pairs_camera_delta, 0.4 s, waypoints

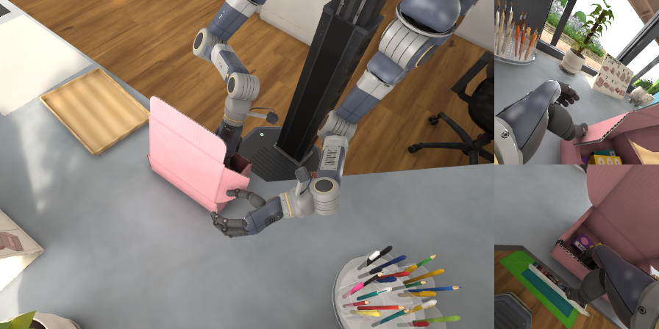R -49 -18 919, 0 42 91, -46 80 -37, 47, tips 15 15 124, 21 77 125, 4 77 125, -13 79 121, -27 81 109. L -55 95 710, -87 -25 43, 46 -73 50, 53, tips 14 -15 124, 21 -82 125, 4 -83 126, -12 -82 121, -28 -84 109. Base. Camera 1554, 11 -51 -86

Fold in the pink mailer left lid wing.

R: position x=+0 y=+3 z=+7 rotation rx=+1.1 ry=+0.6 rz=-0.4 grip=+9 thumb thumb_x=+0 thumb_y=+0 thumb_z=+0 index index_x=+1 index_y=+9 index_z=+1 middle middle_x=+0 middle_y=+12 middle_z=+3 ring ring_x=+0 ring_y=-1 ring_z=+0 | L: position x=-16 y=-16 z=+8 rotation rx=+0.0 ry=+0.1 rz=+0.0 grip=+8 thumb thumb_x=+3 thumb_y=+9 thumb_z=+1 index index_x=+0 index_y=+0 index_z=+0 middle middle_x=+0 middle_y=+0 middle_z=+0 ring ring_x=+0 ring_y=+0 ring_z=+0 little little_x=+0 little_y=+0 little_z=+0 | base forward=+0 left=+0 turn_left=+0.0
